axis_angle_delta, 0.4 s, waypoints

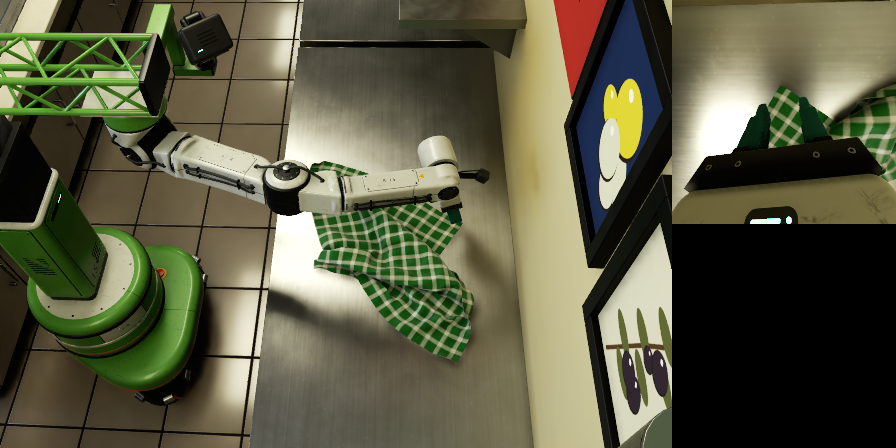R 1044 -44 976, 25 4 -97, 18 -98 1, 42. Camera 871 -966 2339, -7 54 -84, 100 6 -5

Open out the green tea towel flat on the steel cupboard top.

position: 0.2 0.3 -0.2; rotation: 0.31 -0.32 0.90 1.2
